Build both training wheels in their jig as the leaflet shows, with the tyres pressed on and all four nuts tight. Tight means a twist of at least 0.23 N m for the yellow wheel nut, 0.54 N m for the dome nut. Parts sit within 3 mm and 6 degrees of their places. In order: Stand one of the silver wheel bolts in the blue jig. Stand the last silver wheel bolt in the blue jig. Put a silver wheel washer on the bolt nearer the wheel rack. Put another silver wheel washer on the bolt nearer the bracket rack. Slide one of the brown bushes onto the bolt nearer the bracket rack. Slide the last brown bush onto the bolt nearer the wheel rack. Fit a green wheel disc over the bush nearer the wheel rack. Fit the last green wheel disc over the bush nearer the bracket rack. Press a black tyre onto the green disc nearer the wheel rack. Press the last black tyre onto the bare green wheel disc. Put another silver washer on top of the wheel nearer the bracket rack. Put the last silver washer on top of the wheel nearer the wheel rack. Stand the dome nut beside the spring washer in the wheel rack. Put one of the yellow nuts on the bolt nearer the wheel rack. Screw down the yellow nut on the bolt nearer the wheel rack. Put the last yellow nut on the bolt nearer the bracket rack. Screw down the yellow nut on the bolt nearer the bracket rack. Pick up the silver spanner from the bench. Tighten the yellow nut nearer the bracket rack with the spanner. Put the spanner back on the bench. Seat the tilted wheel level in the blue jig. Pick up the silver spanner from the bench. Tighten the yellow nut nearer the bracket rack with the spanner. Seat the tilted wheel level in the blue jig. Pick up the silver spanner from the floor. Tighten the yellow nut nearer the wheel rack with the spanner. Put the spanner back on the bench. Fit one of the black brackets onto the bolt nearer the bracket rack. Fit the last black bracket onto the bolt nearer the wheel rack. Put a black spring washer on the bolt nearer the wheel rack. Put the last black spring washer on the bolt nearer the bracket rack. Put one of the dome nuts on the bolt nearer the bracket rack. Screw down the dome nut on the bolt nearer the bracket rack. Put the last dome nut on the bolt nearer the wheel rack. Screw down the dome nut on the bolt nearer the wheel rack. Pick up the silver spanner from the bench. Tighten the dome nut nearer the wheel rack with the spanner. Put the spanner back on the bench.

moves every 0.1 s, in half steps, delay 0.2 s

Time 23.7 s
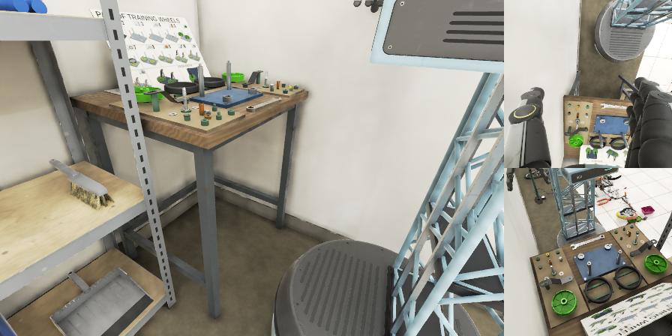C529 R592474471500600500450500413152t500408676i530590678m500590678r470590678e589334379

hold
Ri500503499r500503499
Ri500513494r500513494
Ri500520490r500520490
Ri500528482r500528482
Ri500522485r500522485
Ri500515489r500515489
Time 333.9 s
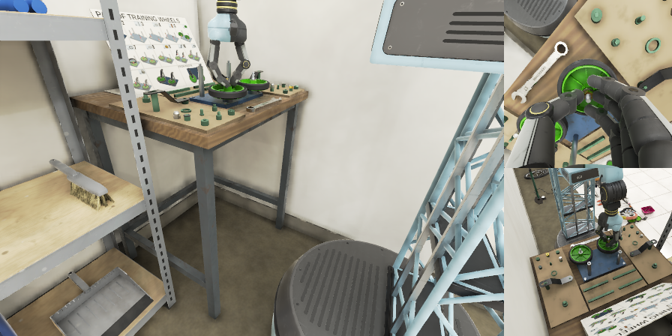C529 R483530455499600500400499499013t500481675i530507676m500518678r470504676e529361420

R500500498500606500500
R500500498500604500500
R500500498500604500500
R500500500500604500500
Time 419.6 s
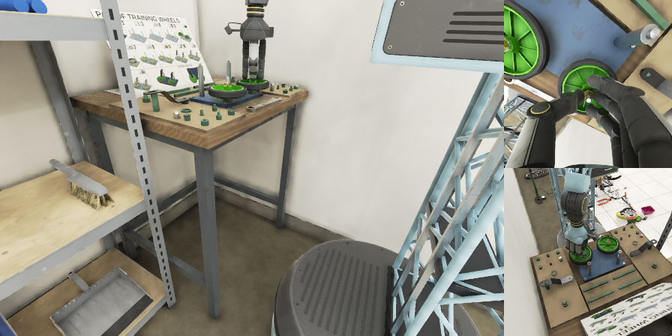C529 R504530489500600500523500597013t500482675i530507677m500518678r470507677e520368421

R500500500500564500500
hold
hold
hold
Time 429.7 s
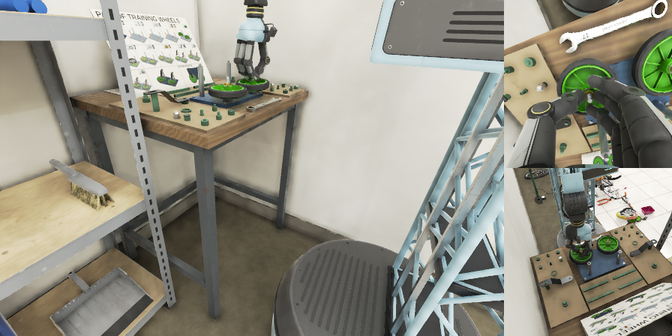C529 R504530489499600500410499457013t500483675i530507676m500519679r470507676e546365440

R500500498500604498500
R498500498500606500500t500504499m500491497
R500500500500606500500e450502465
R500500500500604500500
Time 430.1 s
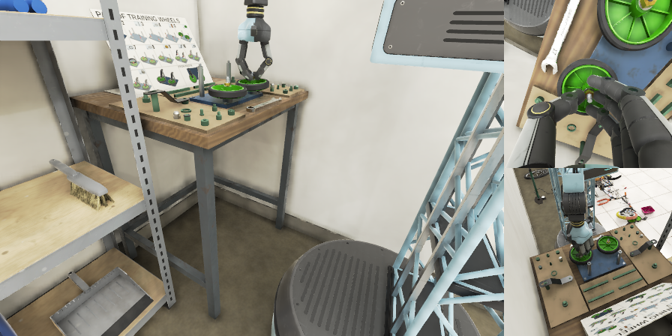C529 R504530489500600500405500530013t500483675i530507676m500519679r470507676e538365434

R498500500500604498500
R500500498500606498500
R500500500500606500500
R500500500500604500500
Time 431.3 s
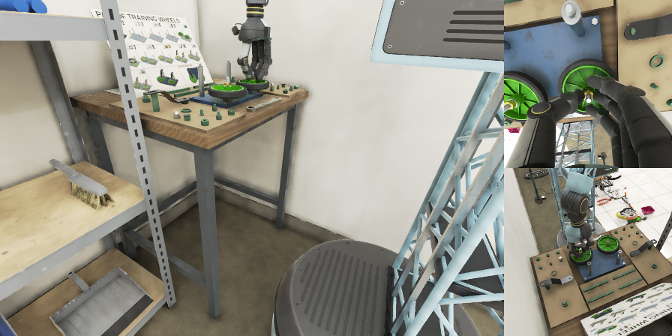C529 R504530489500600499575500566013t500482676i530507676m500518678r470507676e513371417

hold
R500500500500540500500
R500500500500576500500
R498500500500562500500
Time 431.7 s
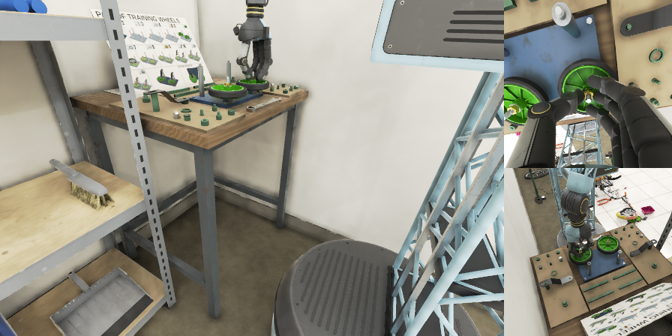C529 R504530489500600500581500559013t500482676i530507676m500518678r470507676e512372416

R500498500500526500500
hold
hold
hold
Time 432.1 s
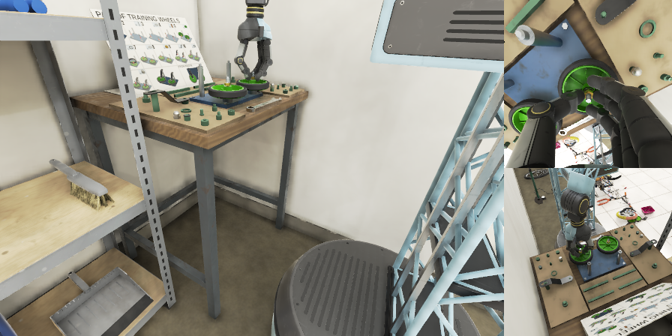C529 R504530489500600500594500534013t500482676i530507676m500518678r470507676e508373414

Rt500503499m500496499
Rt500501500m500499500
Rt500499500i500501500m500501500r500501500
Rt500499500
Rt500499500i500502500m500501500r500502500
Rt500498500i500502500m500501500r500502500
Rt500494499i500506500m500505499r500506500
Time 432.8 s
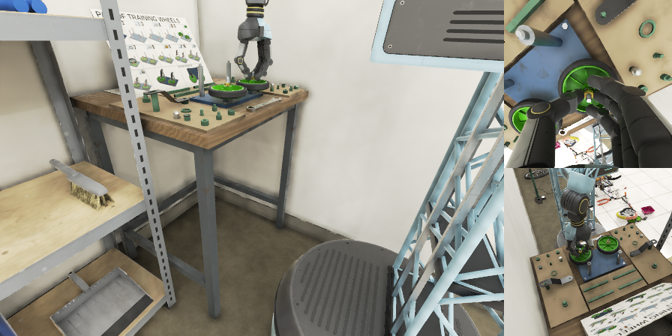C529 R504530489500600500594500534016t500481676i530508676m500520679r470508676e509373414

Rt500491499i500514501m500508499r500514501
Rt500490500i500516502m500509500r500516502
Rt500494500i500513501m500505500r500513501
Ri500508501
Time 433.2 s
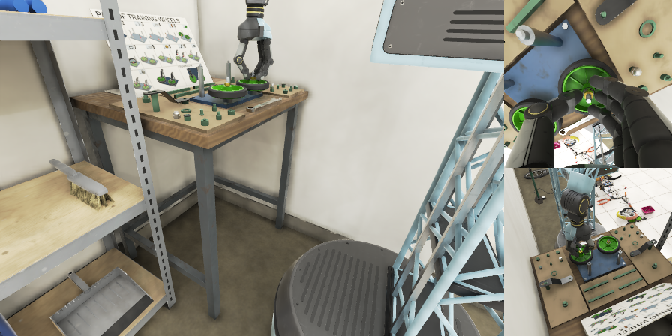C529 R504530489500600500594500534027t500475675i530516677m500525678r470516677e509373414

Rm500499500r500504500
hold
hold
hold
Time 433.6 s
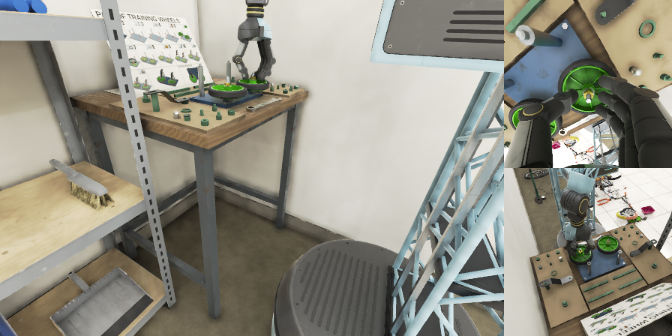C529 R504530489500600500594500534033t500471676i530527678m500528678r470527678e509373414

hold
R500500500500476500500
R500500500500436500500
R500500500500404500500
R500500500500394500500
R500500500500392500500e542482527
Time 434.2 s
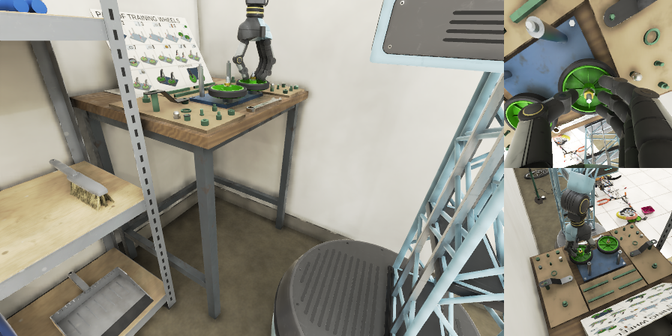C529 R504530489500600500581500559033t500471676i530527678m500527678r470527678e513371417

R500498500500390500500
R500500498500386500500
R500498500500386500500
R502500500500386500500
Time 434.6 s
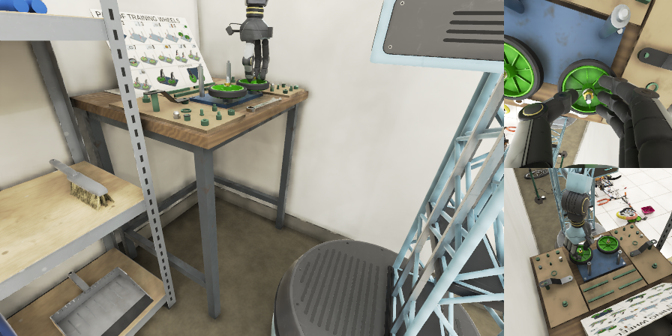C529 R504530489500600500516500599033t500471676i530527678m500527678r470527678e522368423

R500500500500388500500
R500500500498388502500
R500498500498388502500
R502500500500386500500
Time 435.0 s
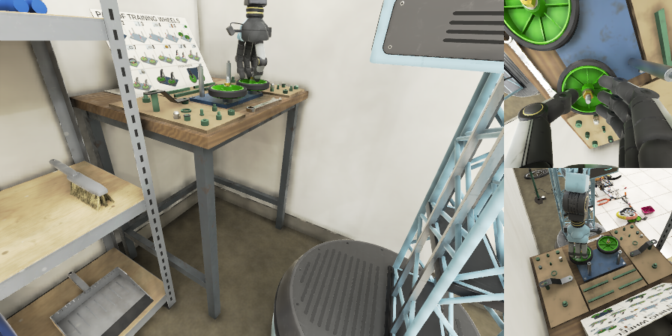C529 R504530489500600501440500580033t500471676i530527678m500527678r470527678e532365430

R500500498500386500500
R500500498500388500500
R500500500500388500500
R502500500500388500500
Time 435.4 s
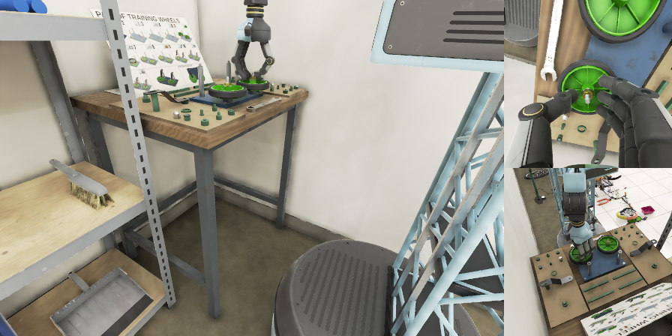C529 R504530489500600500401500511033t500471676i530527678m500527678r470527678e541365436

R500500500498386500500e543504531
R500500500498386500500
R500500500500388500500
R500500500500388502500
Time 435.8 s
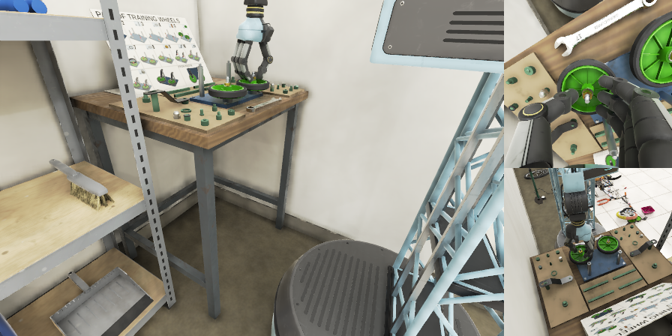C529 R504530489500600500423500436033t500471676i530527678m500527678r470527678e550365443

R500500500500388502500
R500500502500386500500
R500500500500386500500
R500500500500388500500
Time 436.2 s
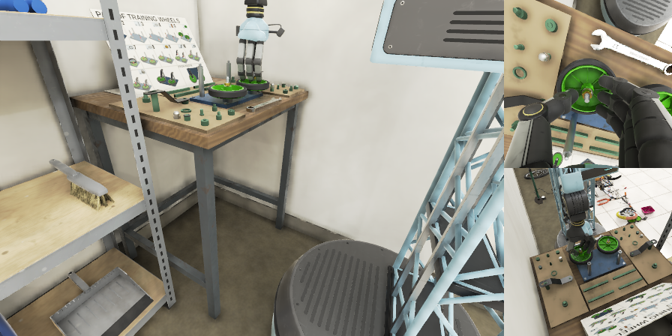C529 R504530489500600500492500400033t500471676i530527678m500527678r470527678e560368449

R502500500500390500500
R500500500500404500500
R500500498500444500500
R498500500500480502500
